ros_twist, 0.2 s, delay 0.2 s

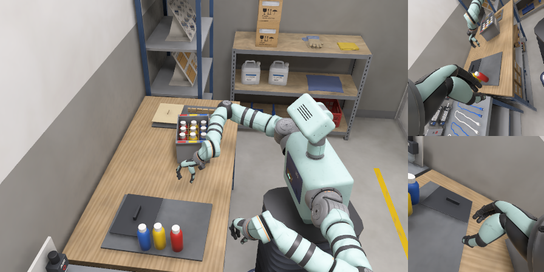R 519 -155 216, 14 19 -97, 85 -53 2, 44, tips 12 11 104, 18 68 105, 3 68 105. L 363 281 341, 4 -4 -100, -50 86 -6, 12, tips 12 -27 105, 17 -52 105, 4 -51 106. Base. Camera 554 993 1307, -8 -80 -60, -99 11 -1

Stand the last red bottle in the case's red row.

right_twist: {linear: {x: 0.068, y: 0.239, z: 0.003}, angular: {x: 0.08, y: -0.10, z: 0.22}}
right_gripper: {position: 0.044}
right_thumb: {thumb_x: 0.000, thumb_y: 0.000, thumb_z: 0.000}
right_index: {index_x: 0.000, index_y: 0.000, index_z: 0.000}
right_middle: {middle_x: 0.000, middle_y: 0.000, middle_z: 0.000}
left_twist: {linear: {x: 0.000, y: 0.000, z: 0.000}, angular: {x: 0.00, y: 0.00, z: 0.00}}
left_gripper: {position: 0.012}
left_thumb: {thumb_x: 0.000, thumb_y: 0.000, thumb_z: 0.000}
left_index: {index_x: 0.000, index_y: 0.000, index_z: 0.000}
left_middle: {middle_x: 0.000, middle_y: 0.000, middle_z: 0.000}
cmd_vel: {linear: {x: 0.000, y: 0.000}, angular: {z: 0.00}}
